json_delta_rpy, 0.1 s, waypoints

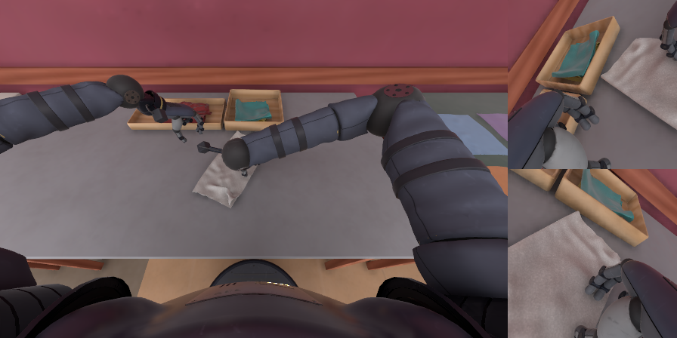R 478 22 16, 1 0 -100, 96 -28 1, 42, tips 15 18 124, 24 75 125, 6 75 125, -10 40 66, -21 39 60. L 570 220 88, 0 0 -100, -73 68 0, 46, tips 15 -16 124, 24 -78 125, 6 -77 125, -10 -40 66, -21 -39 60. Base. Head 0 54. Camera 123 0 502, 58 0 -81, 0 -100 0

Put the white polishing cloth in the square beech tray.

{"right": {"position": {"x": -0.1, "y": 0.1, "z": -2.4}, "rotation": {"roll": 0.1, "pitch": 0.0, "yaw": 0.3}, "thumb": {"thumb_x": 0.2, "thumb_y": 0.0, "thumb_z": 0.0}, "index": {"index_x": 0.0, "index_y": 0.1, "index_z": 0.0}, "middle": {"middle_x": 0.0, "middle_y": 0.3, "middle_z": 0.1}, "ring": {"ring_x": -0.1, "ring_y": 0.2, "ring_z": -0.5}, "little": {"little_x": 0.2, "little_y": 0.0, "little_z": 0.1}}, "left": {"rotation": {"roll": 0.1, "pitch": -0.1, "yaw": 0.9}, "thumb": {"thumb_x": 0.1, "thumb_y": 0.2, "thumb_z": 0.0}, "index": {"index_x": 0.0, "index_y": -0.3, "index_z": 0.3}, "middle": {"middle_x": 0.0, "middle_y": 0.8, "middle_z": -0.1}, "ring": {"ring_x": -0.1, "ring_y": 0.6, "ring_z": 0.0}, "little": {"little_x": 0.4, "little_y": -0.5, "little_z": -0.5}}}
